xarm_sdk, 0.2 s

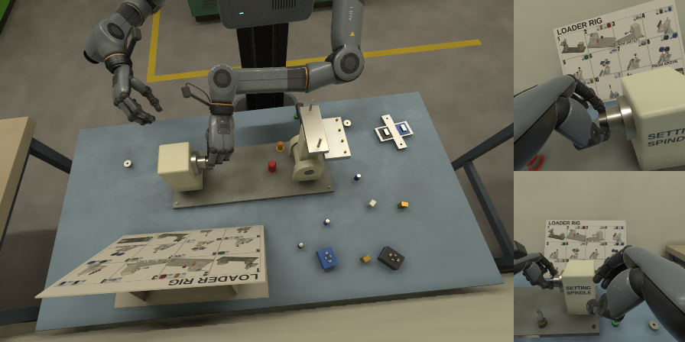R 398 -352 193, 40 54 -74, 91 -33 26, 29, tips 17 24 124, 26 69 125, 6 70 125, -13 40 66. L 530 -209 118, 25 -38 -89, -96 -21 -19, 9, tips 15 -28 123, 25 -63 124, 6 -45 63, -14 -43 57. Base. Camera 851 -76 752, -40 -1 -92, 10 99 -5
right.set_servo_cartesian([397.9, -352.1, 193.2, 160.9, -38.5, 82.3])
right.set_gripper_position(256)
right.move_thumb(17.1, 24.2, 123.7)
right.move_index(25.5, 69.2, 124.7)
right.move_middle(5.6, 69.8, 124.6)
right.move_ring(-13.1, 40.2, 66.5)
left.set_servo_cartesian([530.2, -209.1, 118.2, -168.2, -24.4, -82.8])
left.set_gripper_position(82)
left.move_thumb(15.3, -28.1, 122.9)
left.move_index(25.0, -62.8, 124.4)
left.move_middle(5.6, -44.9, 63.3)
left.move_ring(-13.6, -43.1, 56.7)
base.move(0.0, 0.0, 0.0)

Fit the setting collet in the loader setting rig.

right.set_servo_cartesian([398.0, -352.3, 193.1, 160.9, -38.5, 82.3])
right.set_gripper_position(257)
right.move_thumb(17.2, 24.2, 123.7)
right.move_index(25.5, 69.3, 124.7)
right.move_middle(5.6, 69.8, 124.7)
right.move_ring(-13.3, 40.6, 66.2)
left.set_servo_cartesian([530.2, -209.5, 118.1, -168.2, -24.4, -83.0])
left.set_gripper_position(0)
left.move_thumb(15.3, -29.1, 122.9)
left.move_index(24.9, -61.8, 124.4)
left.move_middle(5.6, -44.9, 63.2)
left.move_ring(-13.4, -42.7, 57.1)
